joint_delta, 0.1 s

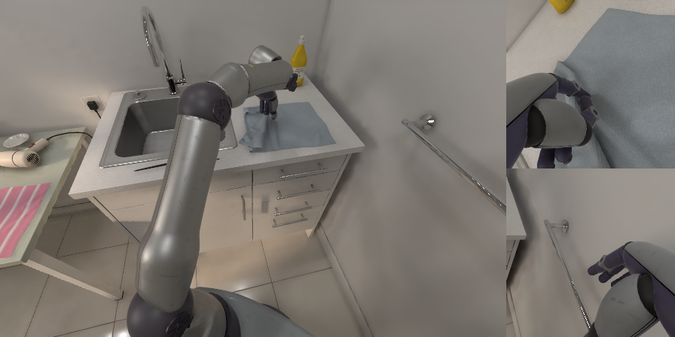R joints -37 -5 97 -44 75 49, 395 -242 1225, 0 0 -100, 98 -20 0, 106, tips 16 -12 136, 28 115 137, 6 116 138, -18 116 134. L joints -6 44 64 -33 56 34, 655 281 954, -24 -8 -97, -92 -28 26, 0, tips 36 -86 104, 29 -124 133, 5 -28 83, -11 -25 77. Head 27 49. Camera 40 35 1442, 59 30 -75, 45 -89 0

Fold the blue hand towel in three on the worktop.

L499500496501504498500t500500500i500500500m500500500r500500500 E499500
